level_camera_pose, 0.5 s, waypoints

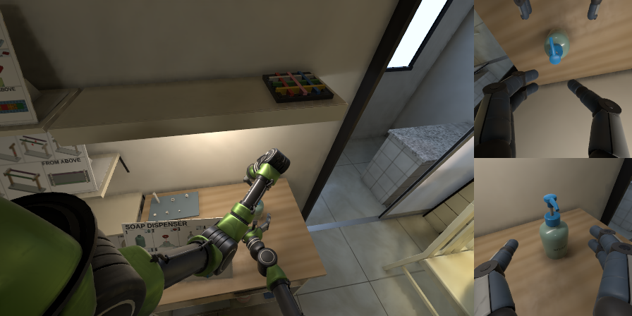R 82 829 450, 19 31 93, 98 0 -20, 112, tips 0 -65 145, 12 64 147, -12 64 146. L 96 712 538, 12 97 21, -97 7 25, 45, tips 0 32 146, 12 -31 147, -12 -30 147. Base. Camera 970, 0 71 71, 100 0 0
R520707363519531593598500480112t500500500i500500500m500500500 L524678384512597521403507525045t500500500i500500500m500500500 B500500500

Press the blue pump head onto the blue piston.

done
